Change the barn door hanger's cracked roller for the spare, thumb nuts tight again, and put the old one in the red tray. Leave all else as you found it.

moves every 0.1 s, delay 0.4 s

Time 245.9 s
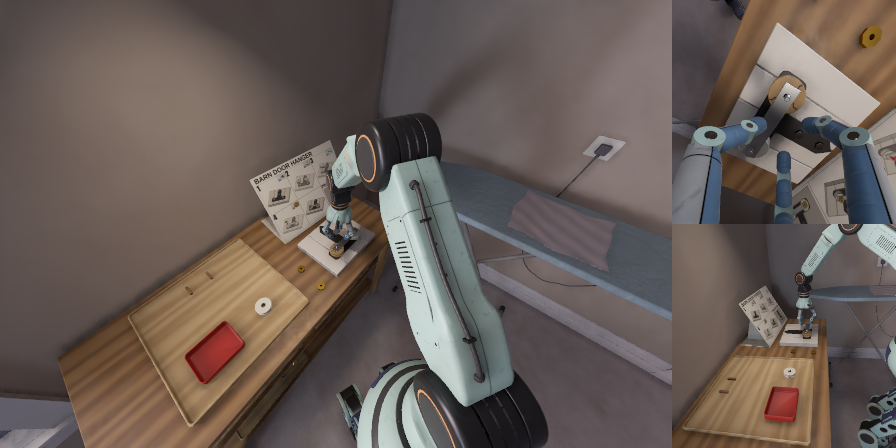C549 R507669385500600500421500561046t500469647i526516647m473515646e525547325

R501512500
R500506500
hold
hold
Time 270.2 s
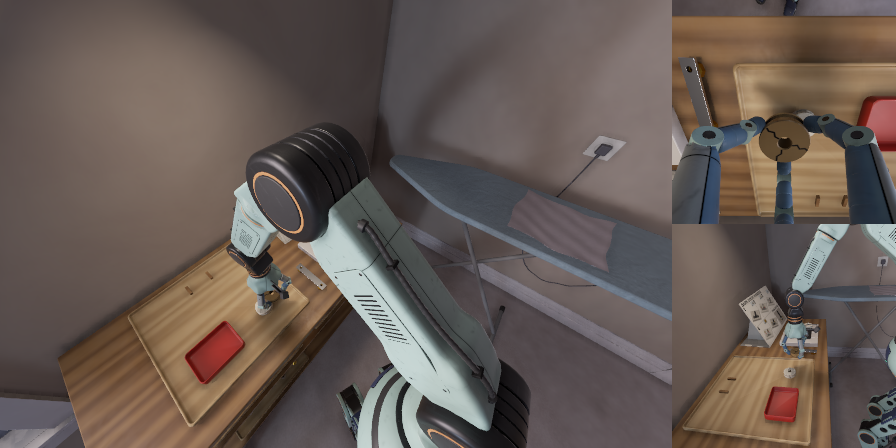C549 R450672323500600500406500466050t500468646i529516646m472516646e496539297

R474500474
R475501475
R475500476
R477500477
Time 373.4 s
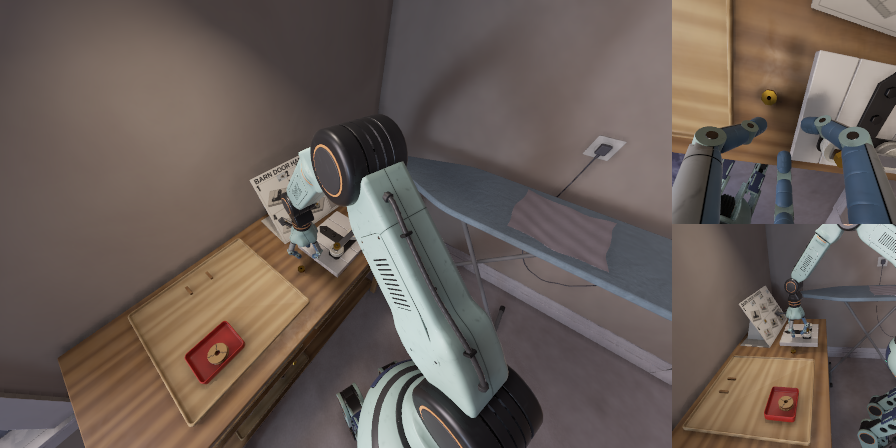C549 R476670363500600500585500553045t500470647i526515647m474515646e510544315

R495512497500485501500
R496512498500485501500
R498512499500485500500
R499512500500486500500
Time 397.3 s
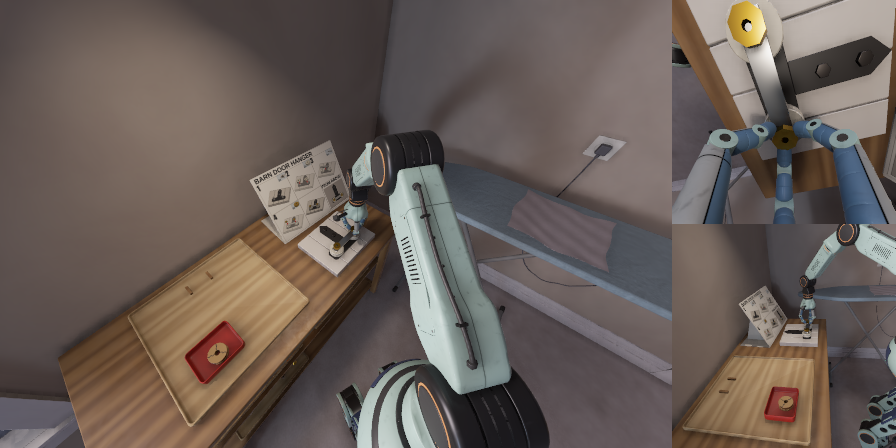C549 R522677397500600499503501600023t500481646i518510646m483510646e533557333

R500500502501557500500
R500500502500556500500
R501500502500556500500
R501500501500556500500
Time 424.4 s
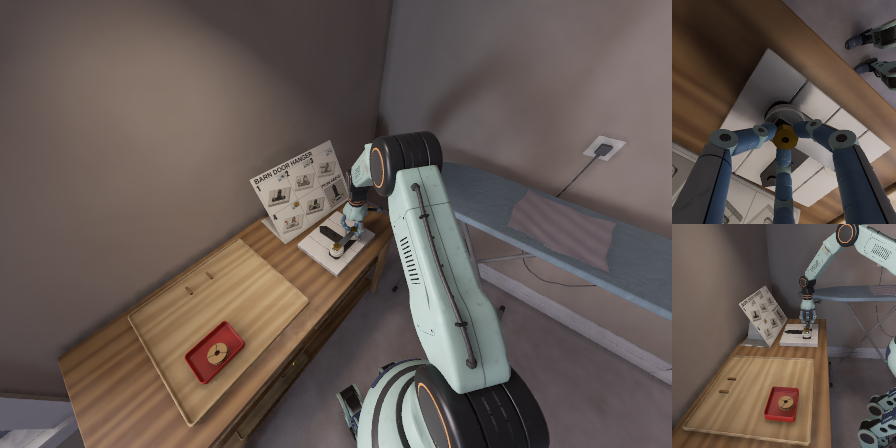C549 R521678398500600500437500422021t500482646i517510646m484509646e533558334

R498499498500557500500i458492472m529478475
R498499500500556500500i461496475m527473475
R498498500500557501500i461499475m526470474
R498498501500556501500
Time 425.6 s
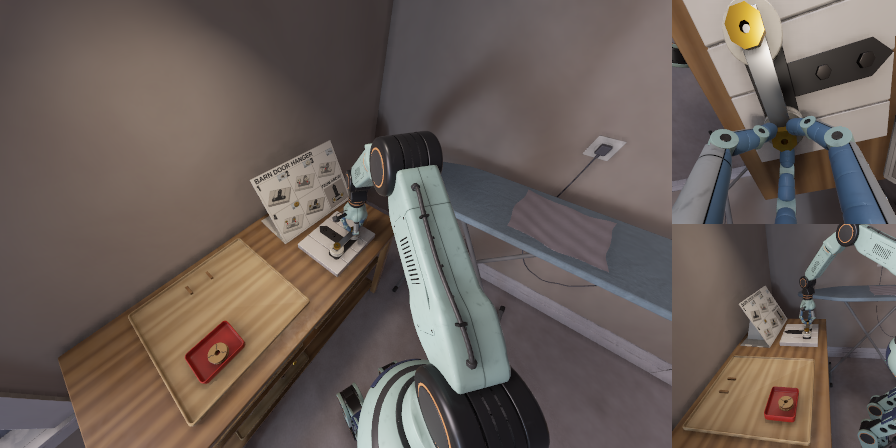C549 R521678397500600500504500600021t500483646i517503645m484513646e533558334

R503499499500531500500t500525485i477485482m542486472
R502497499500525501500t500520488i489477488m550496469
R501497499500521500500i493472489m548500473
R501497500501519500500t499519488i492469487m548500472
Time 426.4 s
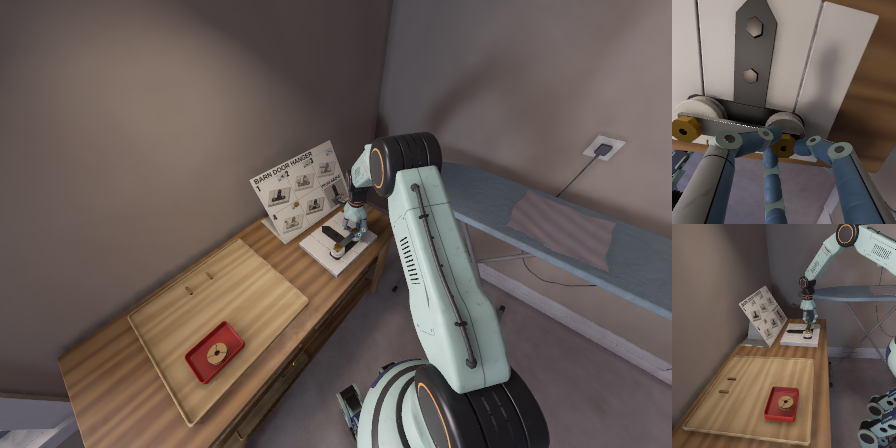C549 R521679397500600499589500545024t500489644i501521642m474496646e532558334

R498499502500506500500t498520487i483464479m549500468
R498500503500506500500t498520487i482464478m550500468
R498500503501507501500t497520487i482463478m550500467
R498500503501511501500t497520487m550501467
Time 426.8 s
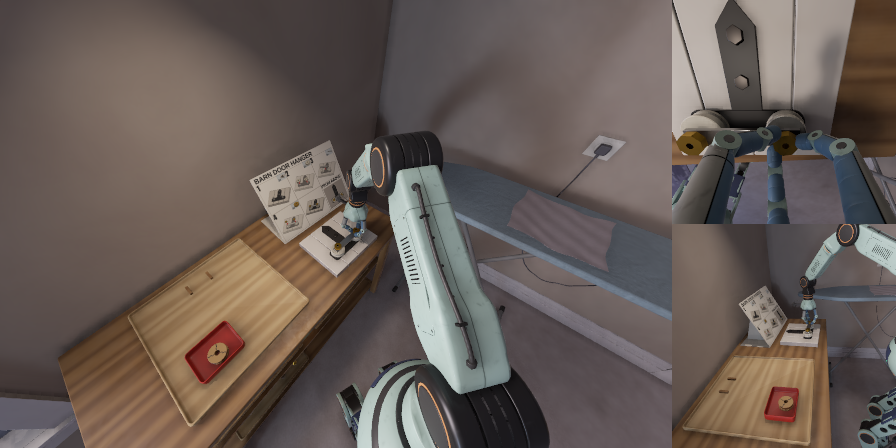C549 R522678397500600500596500527022t500488644i507519643m476500646e533558334

R498500504501515501500t497520488i479464477
R498500505501517501500t497520487i474468475
R498500505501517500500t497518488i467482475m543488468
R500498504500514500500t500514491i473504486m518473482
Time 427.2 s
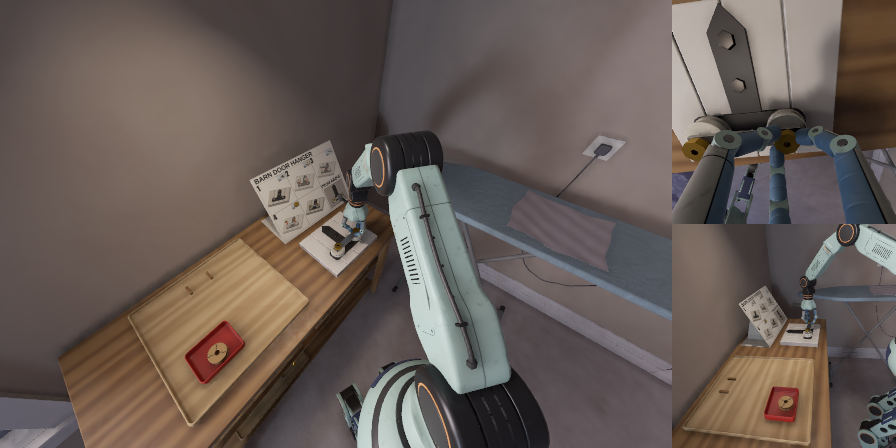C549 R522678397500600499599500517021t500487644i513515645m478504646e533558334

R499499502500509500500t500503501i480506492m498479500
R500501500500507500500m495483503
R500500499500505500500t500485514i503518511m475495519
Rt500488513i499516508m476494517
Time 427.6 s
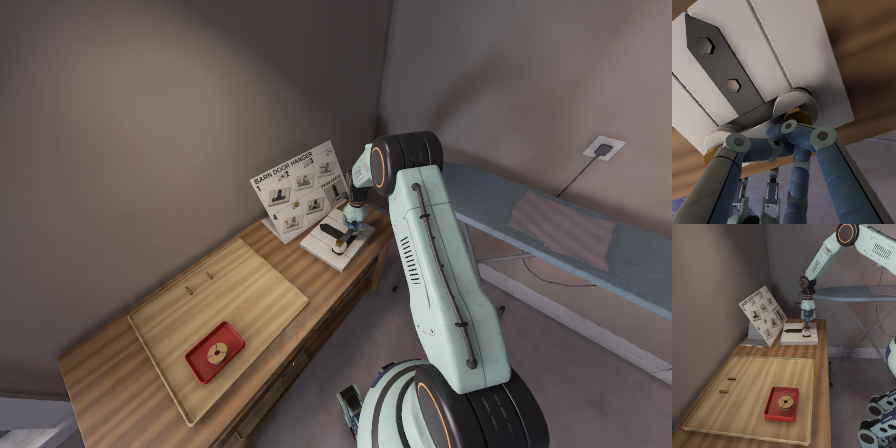C549 R522678397500600500600500491013t500507631i504485633m519510625e533558334

Ri497515507m479493515
R500501501t500492507i497516504m480494511
Rt500491506i498517504m479496511
Rm480496510
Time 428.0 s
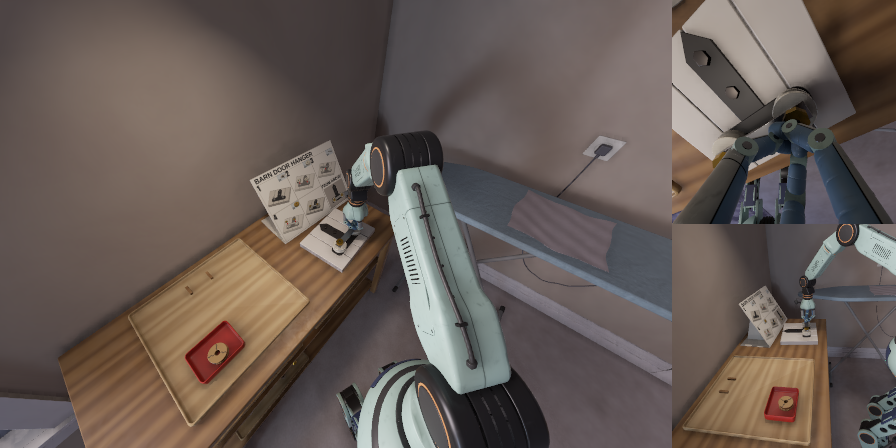C549 R521678397500600500598500482010t500506638i507487641m516509634e533558334

Ri497516503
Rt500492504
hold
hold
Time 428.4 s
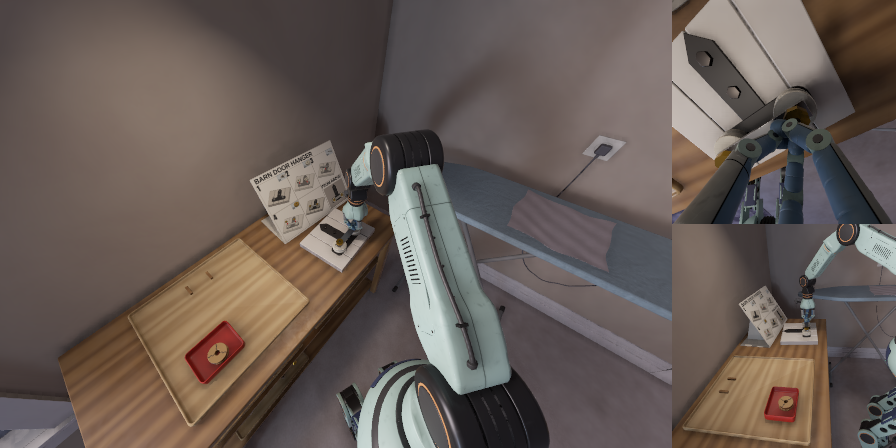C549 R521677397500600500598500482008t500504642i508487643m514508637e532557333

hold
hold
Ri497516503
hold
hold
hold
hold
hold
Ri498515504
Rm481496509
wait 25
R501503500
R501502500
R501500500
R501499500t500494503i500513503m483499509
R501498501t500493503i500513503m482499509
R501497501500499500500t500492503m483499509
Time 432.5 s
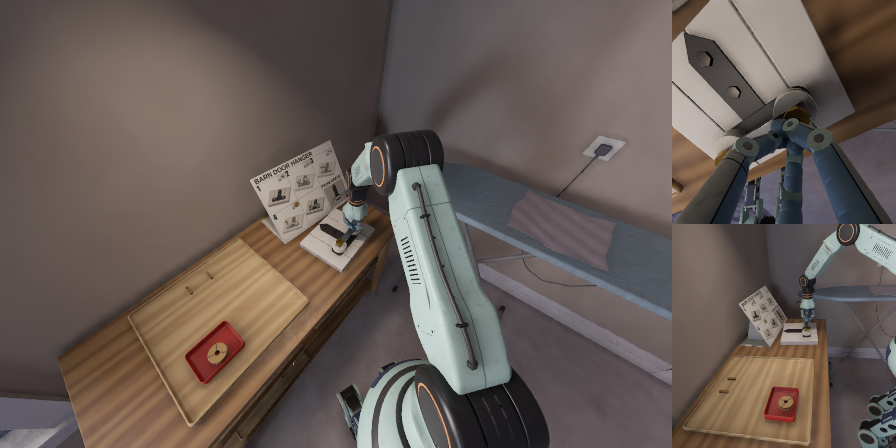C549 R521677398500600500598500482006t500503643i509487643m513507637e533557333

R501497501500495500500t500484503i505516503m477503509
R501495501500490500500t500491502i501511503m484502508
R501494501500487500500t500482503i508515502m477508507
R501497501500485500500t500495502i502506502m490499503
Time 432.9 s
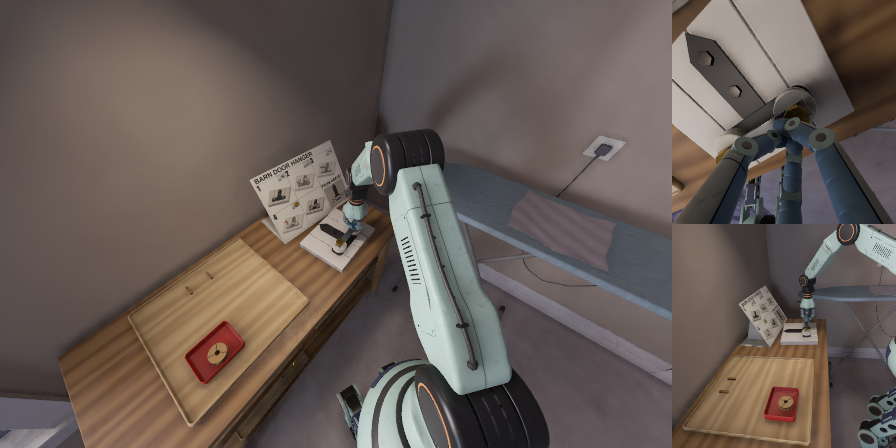C549 R521676397500600500598500482004t500502643i510489644m512507638e533556333

R501497502500484500500t500487501i508512501m485503501
R501497503500484500500t500497500i501507500m494498500
R501498504500483500500t500488500i508510500m488505500
R501500504500483500500t500496500i503504500m496502500
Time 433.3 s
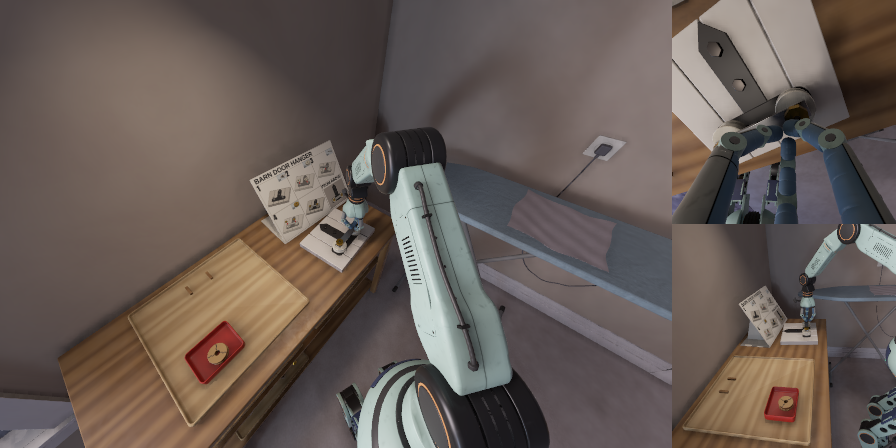C549 R521674398500600500600500497011t500487646i515501646m493511646e533556332

R502500504500483500500t500490500i508506500m491505500
R502500504500484500500
R501500504500484500500
R501500505500484500500
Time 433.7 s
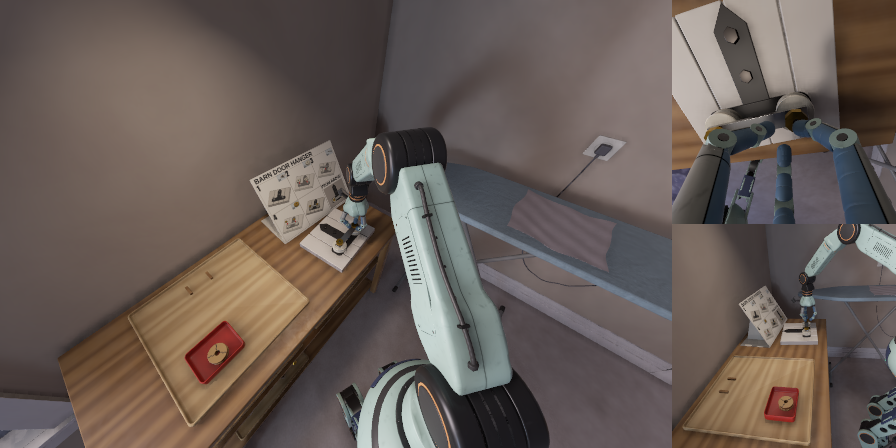C549 R522673399500600500598500522029t500477647i520511647m481511647e533556333

R501500505500485500500
R501501504500486500500
R501501503500486500500
R501500503500487500500
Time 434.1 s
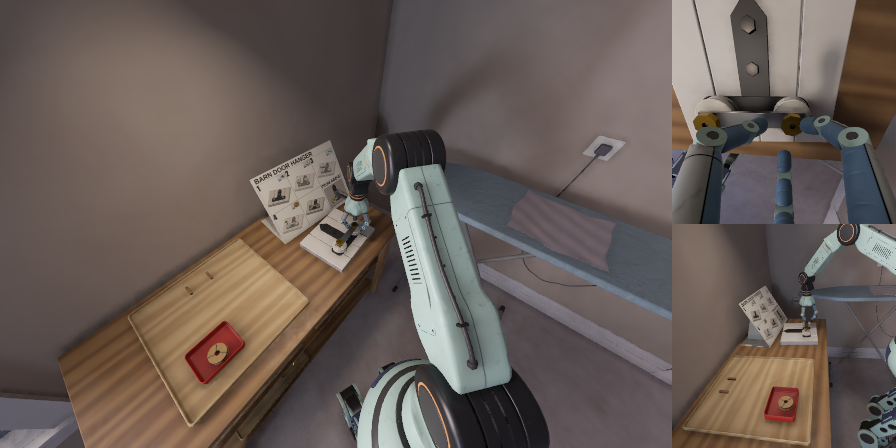C549 R522673401500600500589500545044t500470647i526515647m475515647e533557333

R501501503500488500500
R501502502500489500500
R501502501500490500500
R500501501500492500500
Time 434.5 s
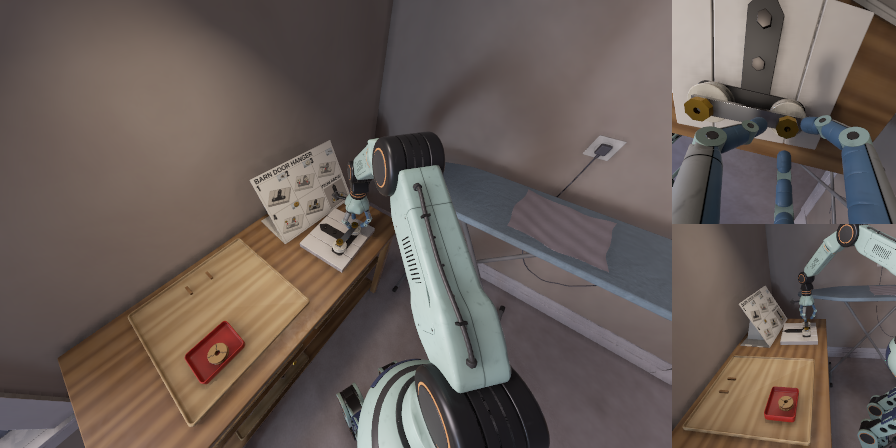C549 R523674402500600500578500563045t500470647i526515647m474515647e534558334

hold
R500501500
hold
hold
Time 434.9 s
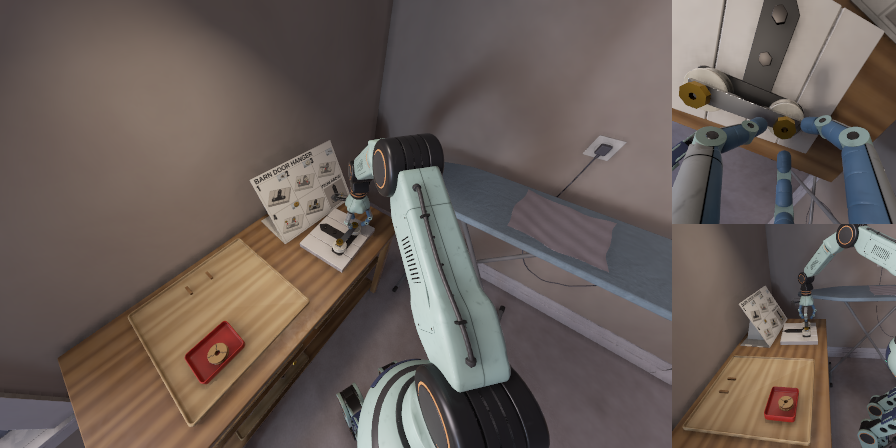C549 R523674403500600499567500575045t500470647i526515647m474515647e534559335

hold
R499502500500503500500
R498504501500506500500
R498505501500507500500
R499506500500507500500
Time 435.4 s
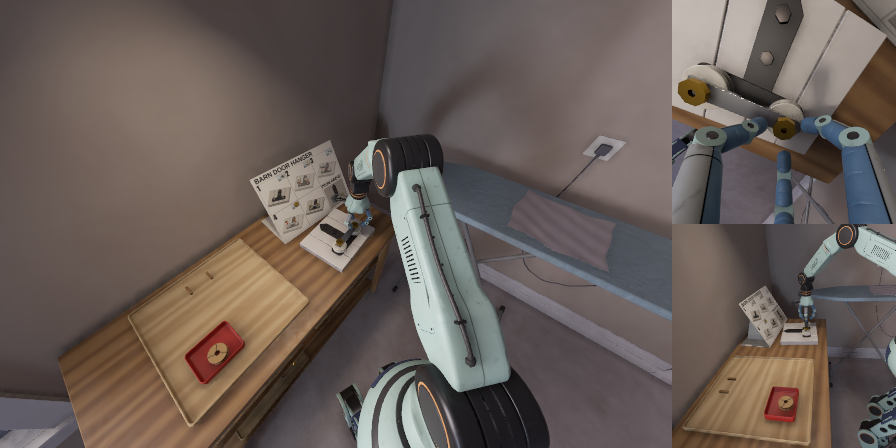C549 R523674403500600499565500576045t500470647i526515647m474515647e534560335

R500505500
R500504500
R500504500
R500503500
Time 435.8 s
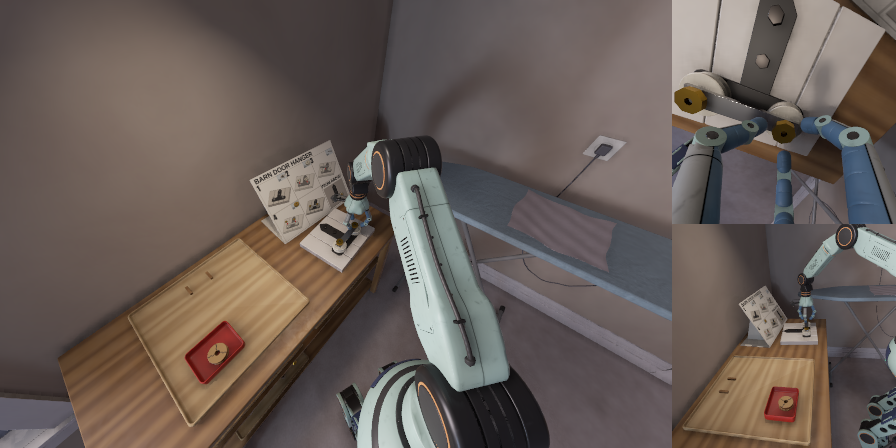C549 R523676404500600499570501571045t500470647i526515647m474515647e534561335

R500502500
hold
hold
hold
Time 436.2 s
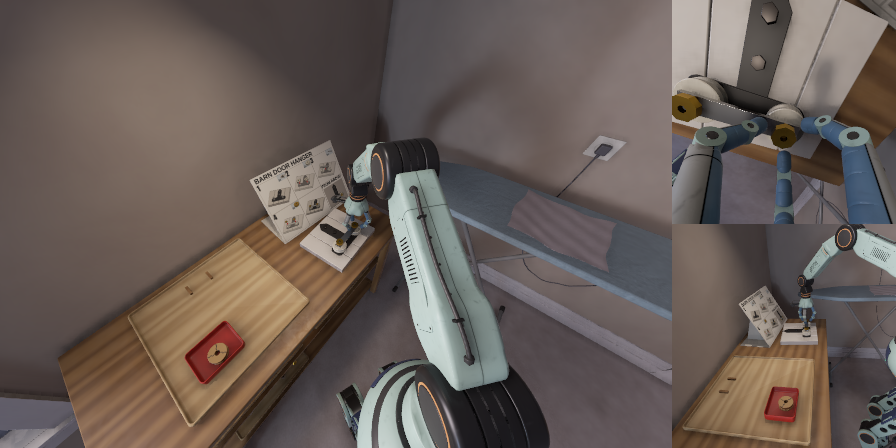C549 R523678403500600499573501569045t500470647i526515647m474515647e534562336

R500500499t500505500i496497500m504497500
hold
Rt500505500i496498500
Rt500505500i495498500m504498500
Rt500505500i495498500m504498500
Rt500505500i496497500m504498500
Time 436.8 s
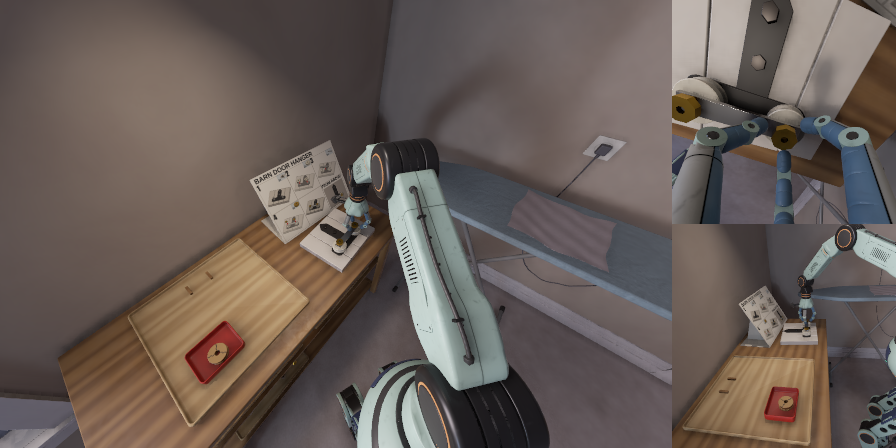C549 R523678403500600499573501569041t500472647i525514647m476514647e534562336

Rt500505500i496497500m504498500
Rt500505500i500499500m504498500
Rt500503499i495497498m504498498
Rt500510495i486492493m513493493
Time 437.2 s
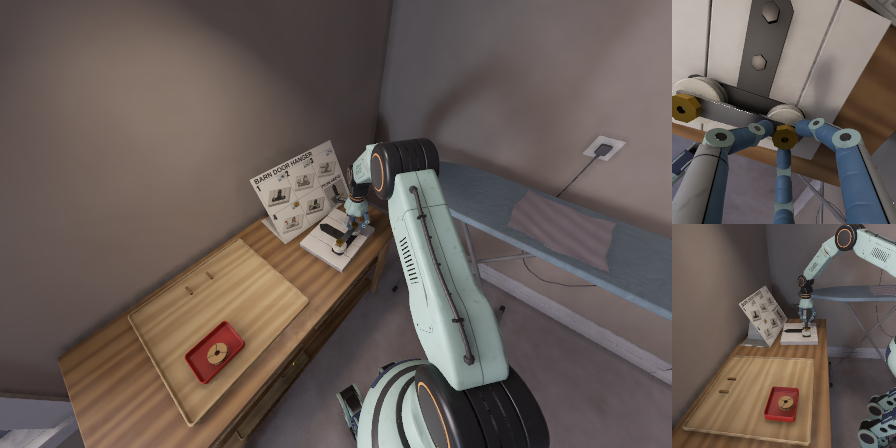C549 R523678403500600499573501569029t500478647i520512647m480511647e534562336

Rt500516491i478487487m520488487
Rt500518490i476486485m522487486
Rt500517491i477487486m521487487
hold
R501499500
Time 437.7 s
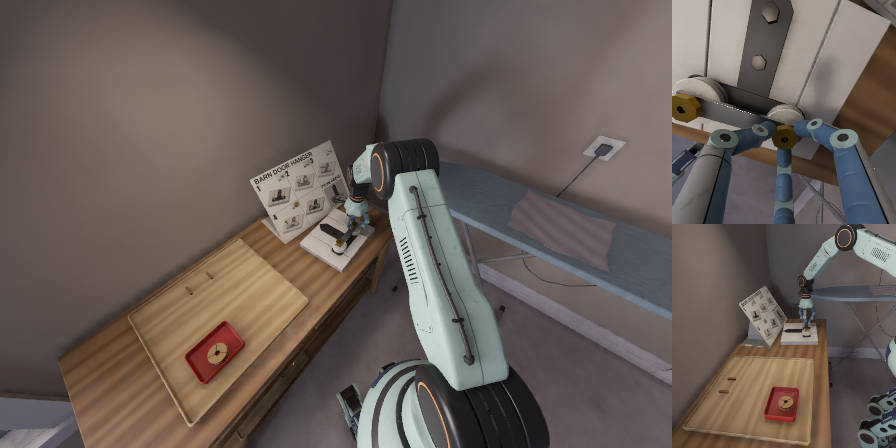C549 R523678403500600499573501569024t500481646i519510647m483510646e534562336

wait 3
R500499500500505500500
R500499500500510500500
R500499500500512500500
R500499500500512500500i476489487m519486488
R500499500500512500500
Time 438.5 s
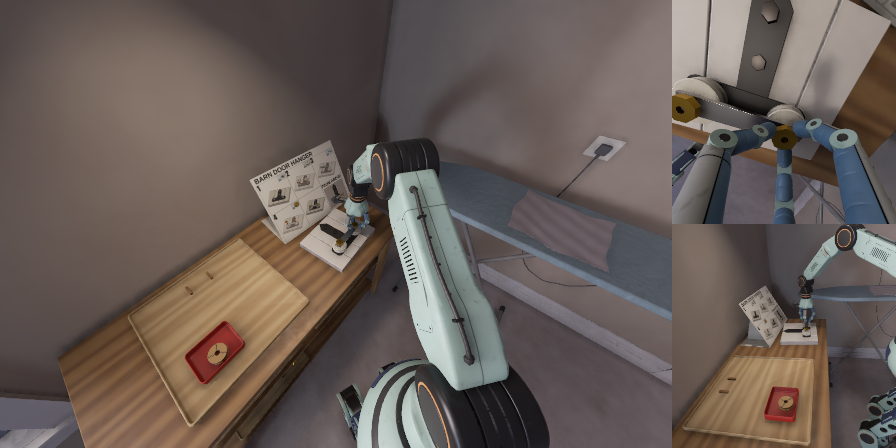C549 R523678403500600500573501568023t500482646i518510646m483510646e534562336

R500500500500511500500i475492487m519485488
R500500500500509500500i474493486
R501499500499506500500
R501499500499505499500i475495487m520485487
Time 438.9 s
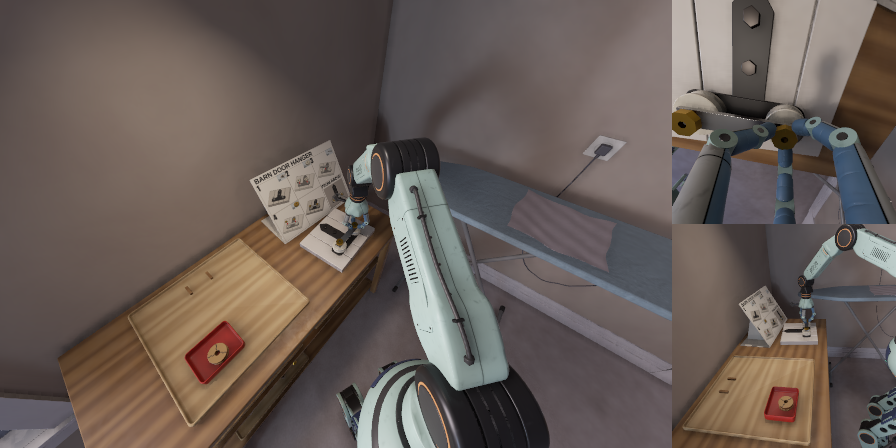C549 R523678403499600500584501555023t500482646i520508646m484511646e534562336

R501499500500504499500
R501499499500504500500
R501499499500504500500i477493488m522488487
R502499499500507500500
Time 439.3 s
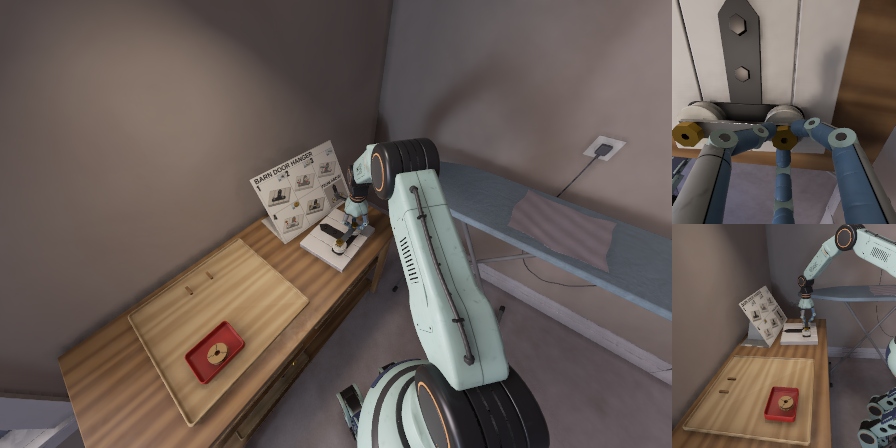C549 R522678403499600500590501545023t500482646i518507646m482509646e534562336

R502499499500510500500
R501499499500511500500m523488487
R501499499500511500500
R501499499500512500500
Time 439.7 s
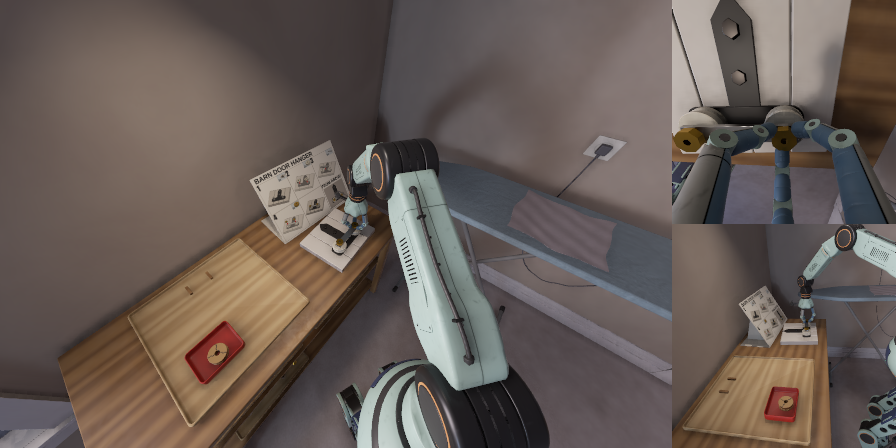C549 R522678403500600500592500538023t500482646i517509646m481508646e534562336

R501499499500512500500
R501499499500512500500
R501499499500512500500
R501499499500511500500i477494488m523489487
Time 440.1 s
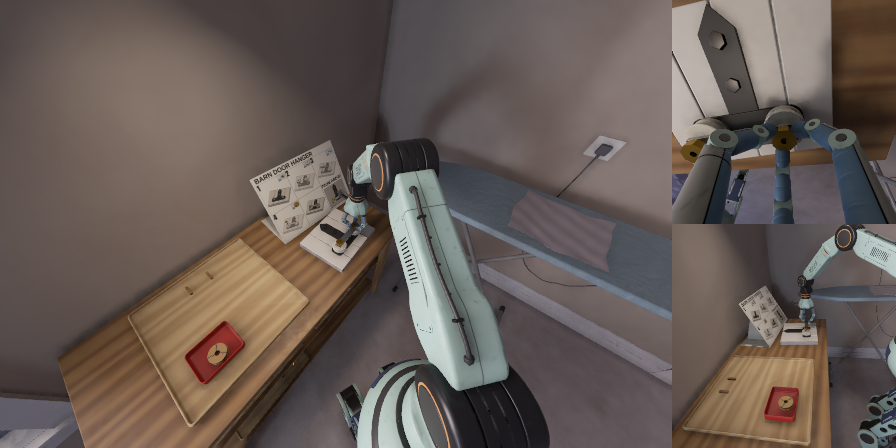C549 R522678403500600500597500523023t500482646i517509646m481509646e534562336

R501499499500511500500
R501499499500512500500
R501499499500512500500
R501499499500512500500
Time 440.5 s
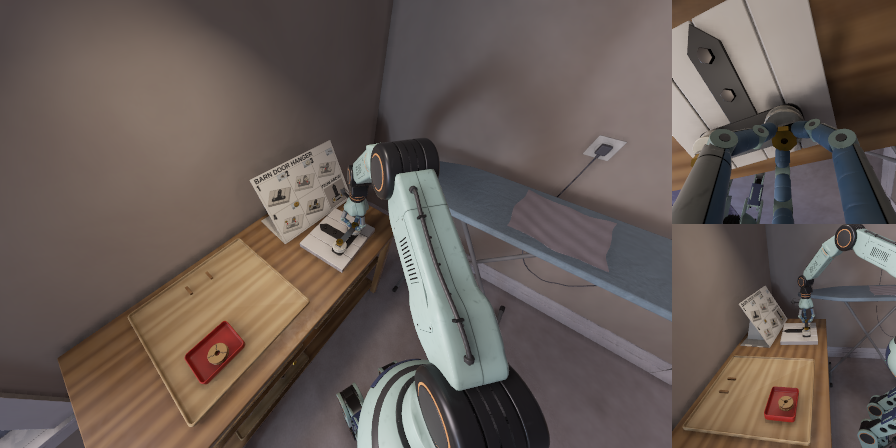C549 R522678403500600500600500505023t500482646i517509646m481509646e534562336

R501499499500512500500
R501499499500511500500i475496488
R501499499500511500500
R501499499500509500500m521484486
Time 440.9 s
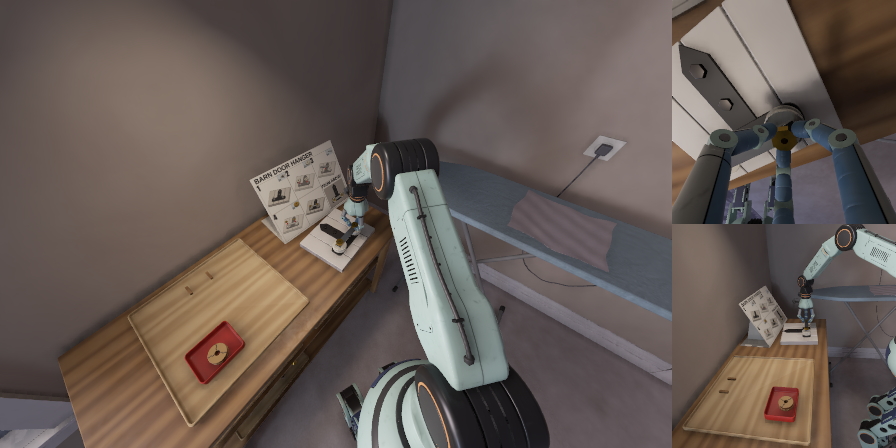C549 R522678404500600500599501488023t500482646i517508646m482510646e534562336

R501499499500506500500
R501499499500504500500
R501499498500504500500
R501499498500504500500
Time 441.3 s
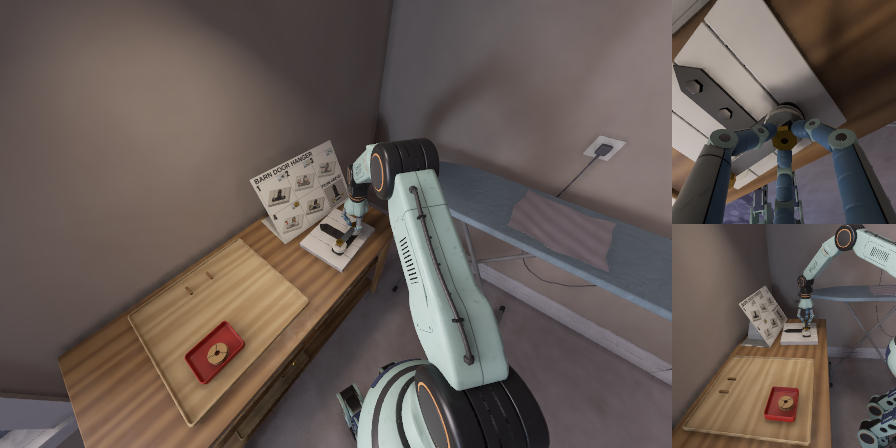C549 R522678404500600500596500472022t500482646i517509646m483511646e534562336

R501499498500504500500
R501499498500507500500
R500499498500510500500
Rt500516492i475497488m522486486
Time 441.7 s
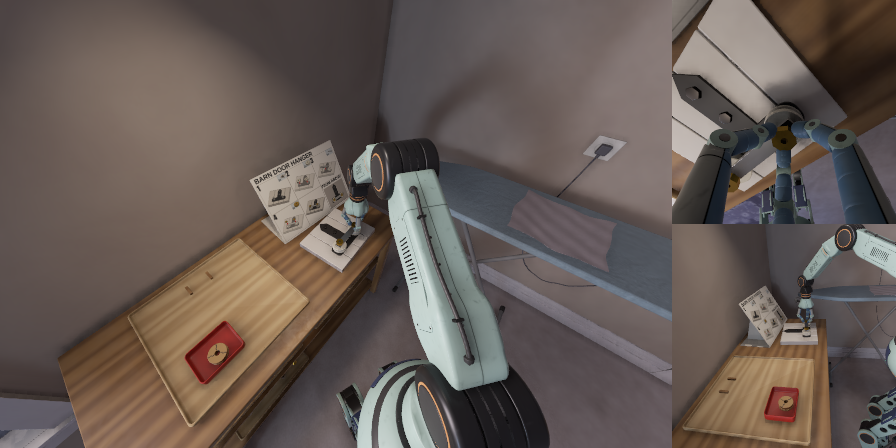C549 R522678404500600500594500465022t500482646i517509646m482510646e534562336

hold
R501499498499501500500
hold
hold
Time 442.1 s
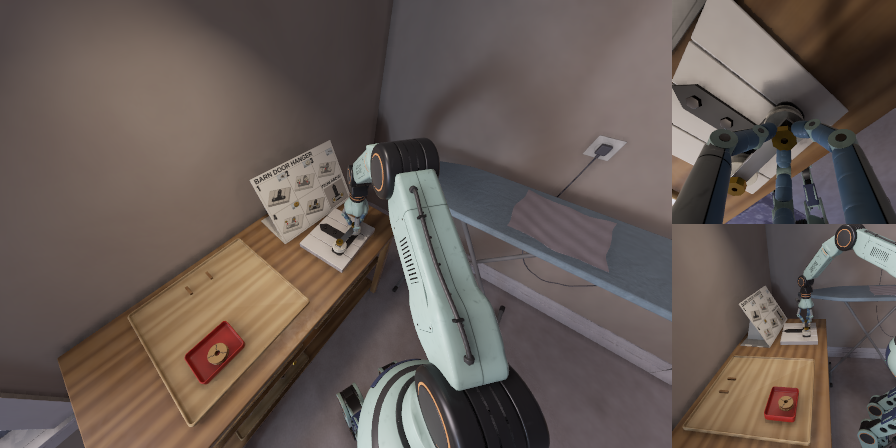C549 R522678404500600500590500456022t500482646i517509646m482510646e534562336

R500500499
hold
hold
hold
R500500500
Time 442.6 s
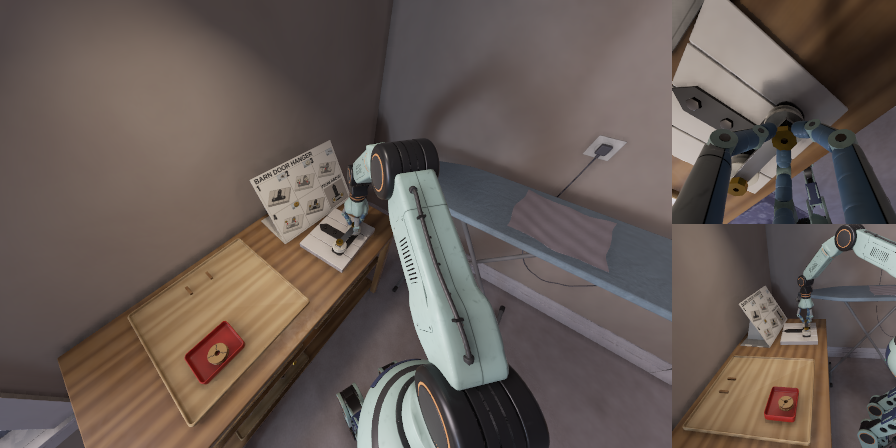C549 R523678404500600500589500455022t500482646i517509646m482510646e534562336

hold
hold
hold
Rt500514493i477495488m521485486
Rt500507497i489497496m511493495
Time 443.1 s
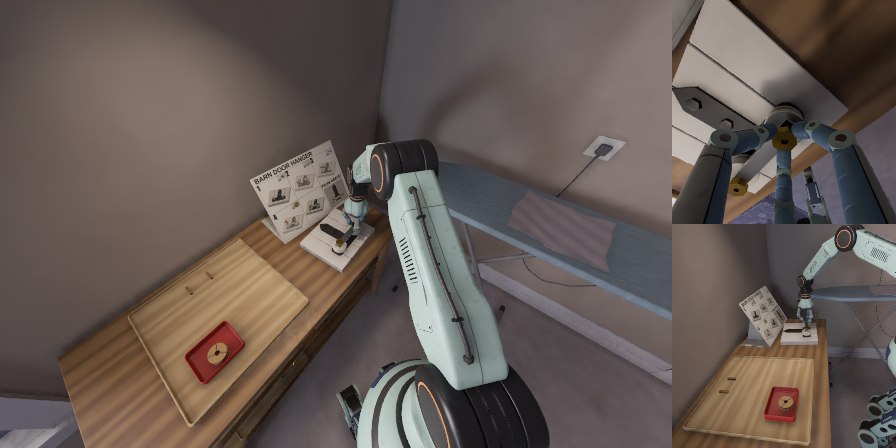C549 R522678404500600499589500455022t500483646i516510646m482511646e534563336

Rt500499500i500500501m500500501
Rt500498500i502501500m498501500
Rt500496500i503503500m497502500
Rt500492500i506505500m494504500
Rt500492500i507505500m494504500
Ri505503500m494504500
Ri502501500m495503500
hold
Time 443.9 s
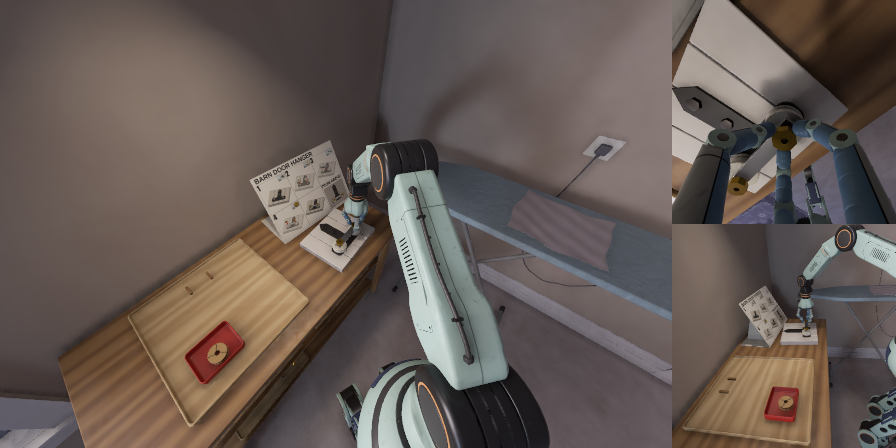C549 R522678404500600499589500455027t500480646i519510646m480511647e534563336

Rm501499500
Rm503498500
Rt500500501
hold
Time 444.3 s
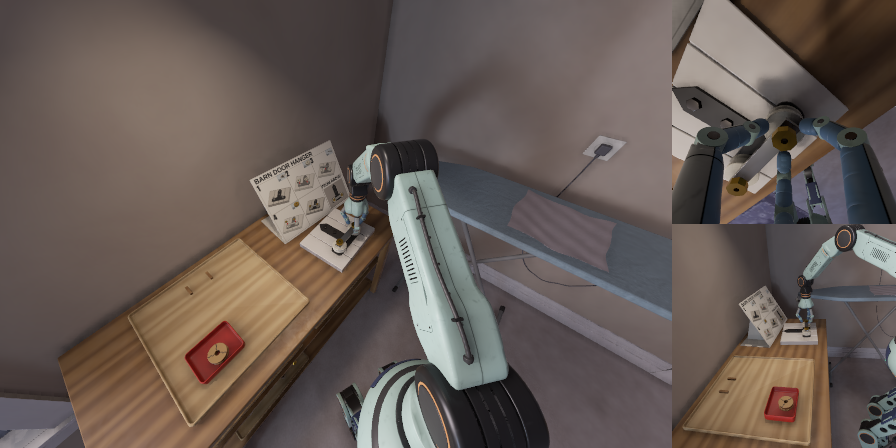C549 R522678404500600499589500455042t500472646i524514647m473515646e534563336

R500499499500502500500
R500499498500506500500m501499500
R500499498500509500500
R500500499500510500500
R500500500500508500500
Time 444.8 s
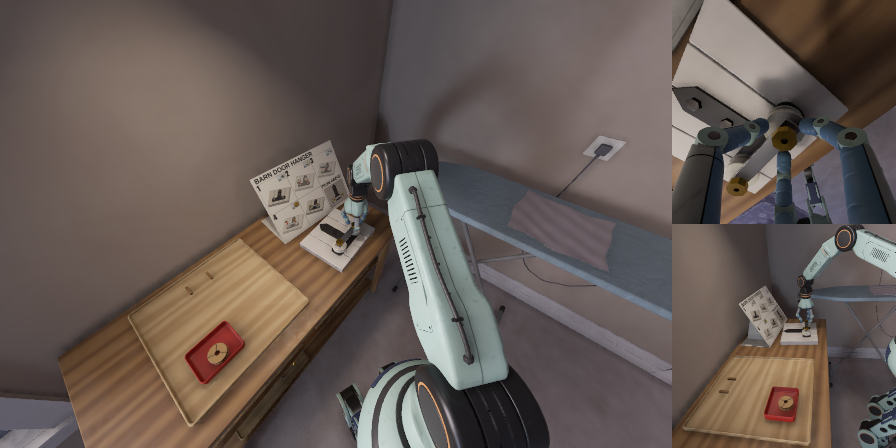C549 R522678404500600499589500455041t500472647i524514647m475515647e534563336

hold
hold
Rt500502500i499499500m501500500
Rt500504499i496497499m504498499
